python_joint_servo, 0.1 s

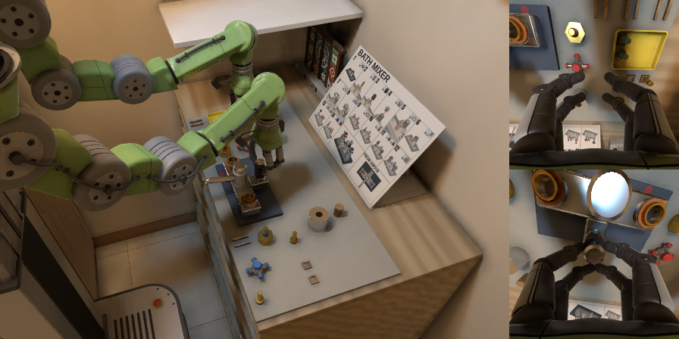R joints -28 33 13 57 134 129 58, 564 57 94, 0 0 -100, -24 97 0, 25, tips 18 -20 147, 18 21 146, -18 7 143, -18 -6 143. L joints 8 5 59 41 48 -132 -50, 563 265 125, 0 0 -100, 0 100 0, 27, tips 19 22 146, 18 -22 147, -18 -21 146, -18 21 146. Torso joints 842. Base. Camera 280 -682 896, 22 66 -72, 95 -32 0
right.servo_j([-0.486, 0.579, 0.220, 0.992, 2.334, 2.246, 1.006])
right.gripper.move(0.025)
right.move_thumb(0.018, -0.020, 0.147)
right.move_index(0.018, 0.021, 0.146)
right.move_middle(-0.018, 0.007, 0.143)
right.move_ring(-0.018, -0.006, 0.143)
left.servo_j([0.138, 0.079, 1.026, 0.718, 0.838, -2.297, -0.868])
left.gripper.move(0.027)
left.move_thumb(0.019, 0.022, 0.146)
left.move_index(0.018, -0.022, 0.147)
left.move_middle(-0.018, -0.021, 0.146)
left.move_ring(-0.018, 0.021, 0.146)
torso.move(0.842)
base.move(0.000, 0.000, 0.000)

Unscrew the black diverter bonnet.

right.servo_j([-0.497, 0.552, 0.269, 0.968, 2.347, 2.235, 0.555])
right.gripper.move(0.011)
right.move_thumb(0.018, -0.017, 0.146)
right.move_index(0.018, 0.017, 0.145)
right.move_middle(-0.018, 0.008, 0.143)
right.move_ring(-0.018, -0.007, 0.143)
left.servo_j([0.137, 0.077, 1.028, 0.719, 0.839, -2.298, -0.867])
left.move_middle(-0.018, -0.020, 0.147)
left.move_ring(-0.018, 0.021, 0.147)
